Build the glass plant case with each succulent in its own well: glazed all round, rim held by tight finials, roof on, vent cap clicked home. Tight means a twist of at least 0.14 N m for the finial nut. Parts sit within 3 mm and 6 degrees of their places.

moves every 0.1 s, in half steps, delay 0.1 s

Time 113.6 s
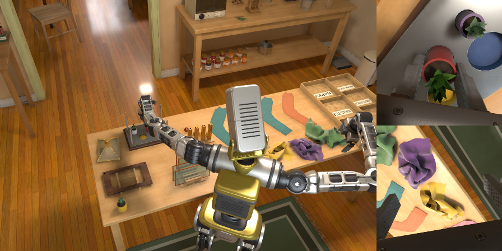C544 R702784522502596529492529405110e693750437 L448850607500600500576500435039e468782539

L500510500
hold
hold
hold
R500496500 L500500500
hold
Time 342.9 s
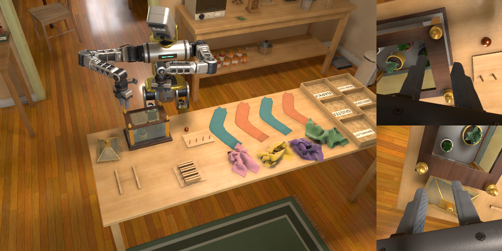C544 R418800598501600500582500443033e362750644 L470801618500600500600500502033e540753638

R508490478500396500500 L506486480500398500500e501482504
R506496478500398500500 L506492482500400500500e499484504
R506498478500398500500 L506496482500400500500e499484504
R508500480500396500500 L506496482500398500500
R508500480500396500500 L506498480500398500500
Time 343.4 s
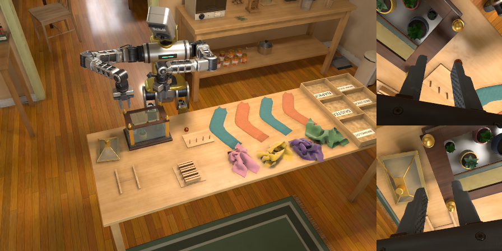C544 R420797593500600501594499533033e366749640 L472798613500600500558500581033e540748639

R508500480500398500500 L506500480500398500500
R506500478500398500500e514498487 L506500482500398500500e499486504
R506500478500398500500e512498489 L506500482500400500500e497482505
R508502480500396498500e512502487 L506500482500400500500e495486503
R508506480500396500500e512506487 L506500482500398500500e495488503
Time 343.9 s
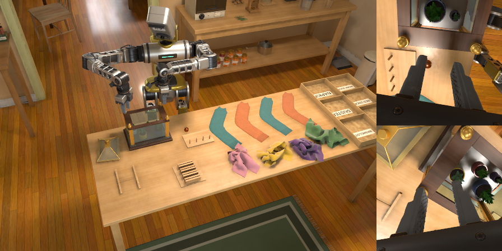C544 R422797587500600501528499596033e370750635 L474797608500600500469500595033e539745640

R508508478498398500500e514506487 L506500482500398500500e495488503
R508514478500398500500e512508487 L506502482500400500500e495490503
R506518478500398500500e512510487 L506504482500400500500e494492501
R506524480500396500500e512512487 L506510480500398500500e494494501
R508526480500396500500e512512487 L506514480500398500500e494494501
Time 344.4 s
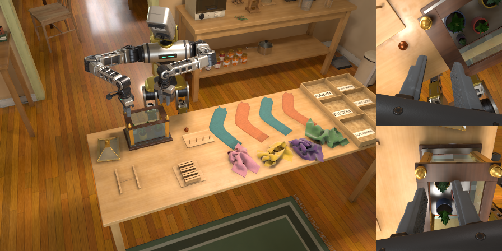C544 R424800582499600500439499579033e373752632 L476798604500600500405500532033e538742640

R508526478500398500500e512514487 L506518482500398500500e494496501
R508526478500398500500e512514487 L506520482500398500500e492498500
R506528480500400500500e512514489 L506522482500400500500e494500499
R506524482500412500500e510510490 L506522480500400500500e492500500
R505516487500432500500 L506524482500398500500
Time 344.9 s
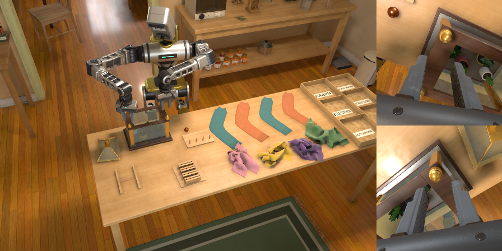C544 R426807576499600500400499498033e376755628 L477803599500600500418501443033e536742640

R503510493500458500500 L506524482498400500500
R501504496 L506524482500402500500
L505520485500414500500e490500500
L504514489500434500500e490496500
L503508493500460500500
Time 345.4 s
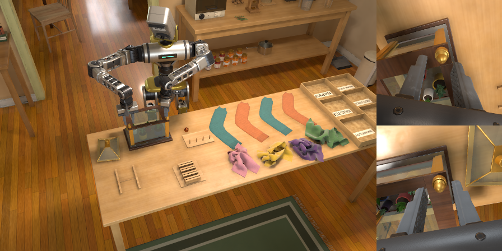C544 R427810574499600500406499465033e378756627 L479809594500600501492501400033e533743640

L502504498500484500500
hold
hold
R500502502500496500500 L500500500500498500500
R500516502500480500500 L500508500500484500500
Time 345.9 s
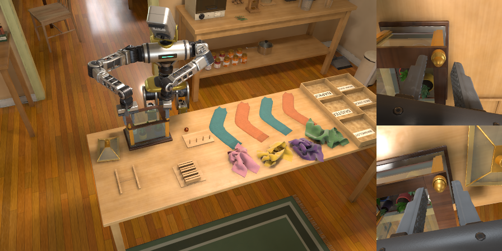C544 R427810574499600500406499465033e378756627 L479810593500600501510501400033e533742640

R500532502500464500500 L500516500500470500500
R500540500500466500500 L500522502500460500500
R500538500500478500500 L500526502500458500500
R500524500500490500500 L500528502500470500500
L500528500500486500500
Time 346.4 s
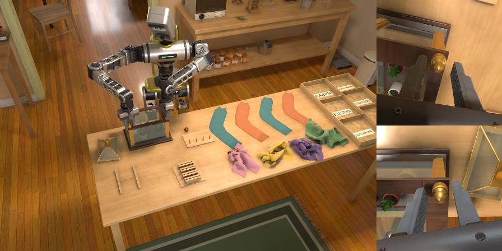C544 R427817574500600500416499445033e377760627 L480814593500600501536501407033e533743639

L500518500
hold
hold
hold
R500500500500500500467 L500500500500500500467
hold
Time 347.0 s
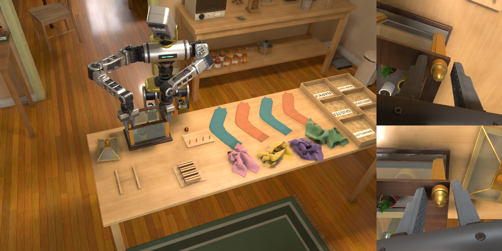C544 R427818574499600500417499444033e377760627 L479818594500600501542501409033e532745639

hold
hold
R500500502500522500500 L500500500500522500500e498498500
R500500502500564500500 L500500500500564500500
R500500502500594498500 L500500500498594500500
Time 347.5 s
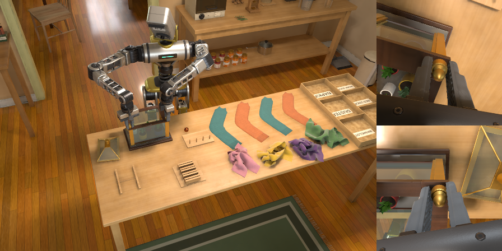C544 R427818574499600499416499445019e377760627 L479818594500600501541501409020e532745639

R500500502500604500500e500494500 L500500500500604500500e507516496
R502500502500606500500 L500500500500606500500
R502500502500608500500 L500500500500606500500e505514497
R502500502500608500500 L500500500500606500500
R502500502500606498500 L500500500500606500500e506510499
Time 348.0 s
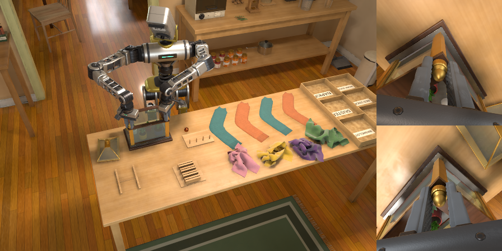C544 R426818574499600500407499537019e377759627 L479818593501600500448500414019e534749638

R502500502500606498500 L500500502500606500500
R504500501500606500500e500492502 L500500502500606500500
R504500501500606500500 L502500502502608500500
R504500501500606498500 L502500502502608500500e502510498
R504500499500608498500 L502500502502606500500
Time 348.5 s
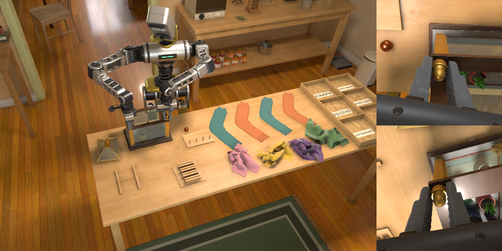C544 R426818575499600500478499597019e378758627 L479818593500600500400500495019e536753637

R504500499500608500500 L502500502500606500500
R504500499500606500500e502492500 L502500502500606500500e504506499
R504500499500606500500 L502500502500606500500
R504500499498606500500 L504500501500606498500
R504500497498608500500 L504500501500606498500e504508499
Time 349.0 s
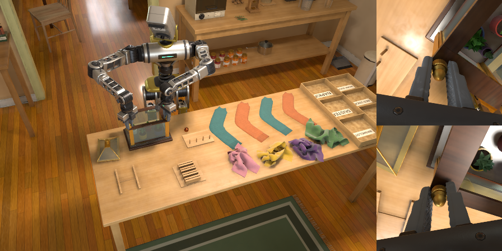C544 R426818575500600501568499573019e378757627 L479818593500600499440500580019e537755637

R504500497498608498500 L504500501500606498500
R504500497498606500500 L504500499500606498500
R504500497500606500500e502490500 L504500499500606498500e502504502
R504500497500606500500 L504500499500606500500
R502500498498606500500 L504500499500606500500
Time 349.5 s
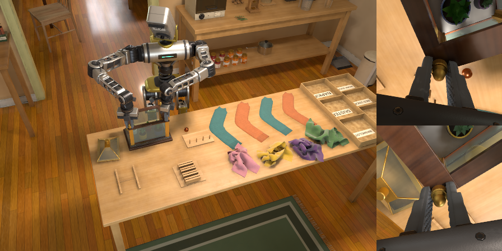C544 R427818575500600501599500485019e378756627 L479818594500600499532501595019e537758636

R502500498498608500500 L504500499500606498500e502506500
R502500498500608500500 L504500499500606498500
R502500498500606500500 L504500499500606500500
R502500498500606500500 L504500497500606500500e500500500
R500500498500606500500e502488502 L504500497500606500500
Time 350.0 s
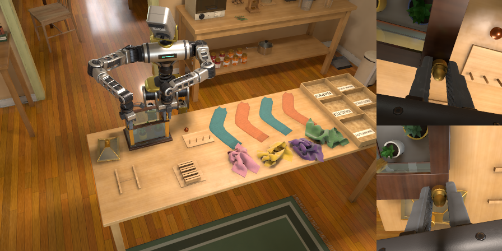C544 R427819575500600500552500414019e378755627 L479818594499600500593501536019e538760636

R500500498500606500500 L502500498500606500500
R500500498500606500500 L502500498500606500500
R500500500500582500500 L502500498500582500500
R500500500500542500500 L502500498500540500500
hold
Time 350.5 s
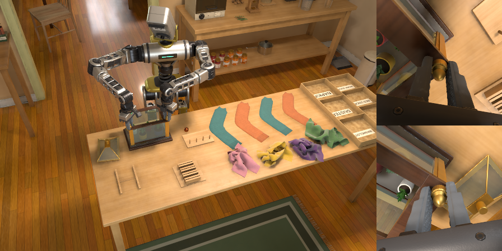C544 R427819574500600500460500408019e379753627 L479818594500600501583501444019e538761636

L502500498498502500500
hold
hold
R500500500500500500515 L502500498500498500515
R500500500500500500509 L502500498500498500509
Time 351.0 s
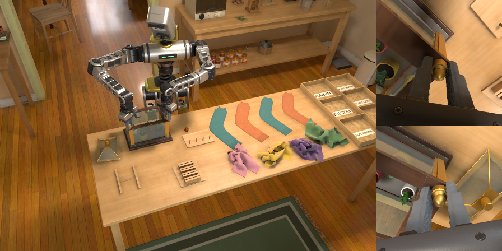C544 R427819574500600500451500413019e379753627 L479818594499600500577501436019e538761636

hold
hold
hold
hold
R500500500500476500500 L498500500500476500500
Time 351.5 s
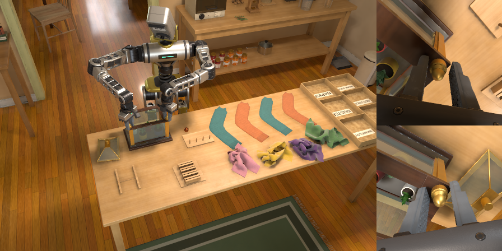C544 R427819574500600500451500413028e379753627 L480818593499600500577501436028e538761636

R500500500500434500500 L498500500500434500500e498490500
R500500500500404500500 L498500500500404500500
R500500500500394500500 L500498502500394500500
R500500500500394500500 L500500502500392500500e500494500
R500500500498394500500 L500500500500392500500
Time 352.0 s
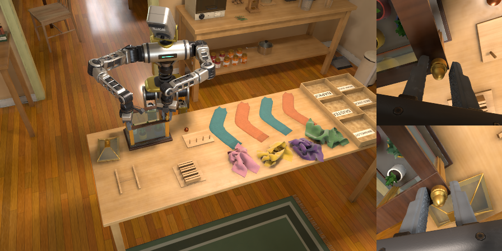C544 R427818574501600500509500400028e378754627 L479818593499600500600501491028e538760636

R500500500498392500500 L500500498500394500500
R500500500500392500500e500500500 L500500500500394500500e496490501
R500500500500392500500 L500500500500392500500
R500500500500394500500 L500500500500392500500
R500500500500394500500 L500500500500394500500e496488501
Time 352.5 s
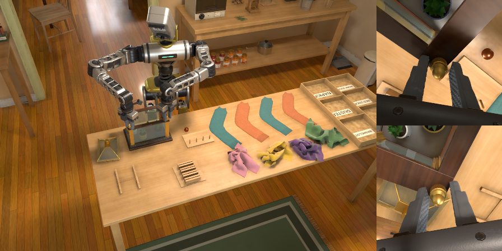C544 R427818574501600500588499452028e378755627 L479818593500600499563501578028e538758636

R500500500500392500500 L500500500500394500500
R500500500500392500500 L500500500500392500500
R500500500500394500500 L500500500500392500500
R500500500500394500500e500500500 L502500500500392500500e496490501
R500500500500392500500 L502500500500394500500
